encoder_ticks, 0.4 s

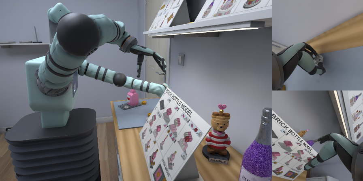R joints 121 87 -81 135 -148 123 -141, 413 -266 383, 16 -27 -95, 93 -27 23, 81, tips 13 -10 103, 18 89 104, 3 89 105. L joints 73 11 -52 35 47 -85 102, 676 118 23, 0 0 -100, -81 -59 0, 16, tips 14 -19 91, 14 -59 91, 5 -36 55. Torso joints 274. Base. Camera 228 -883 504, 19 94 -29, 98 -20 -2
3427,3034,1127,3587,364,3450,449,81,13,-10,103,18,89,104,3,89,105,2877,2176,1456,2449,2586,1077,3214,16,14,-19,91,14,-59,91,5,-36,55,274,0,0,2048

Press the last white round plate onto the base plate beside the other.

3427,3034,1127,3587,364,3451,449,81,13,-10,103,18,89,104,3,89,105,2878,2179,1459,2456,2589,1070,3215,14,14,-20,89,15,-56,90,5,-37,56,274,0,0,2048
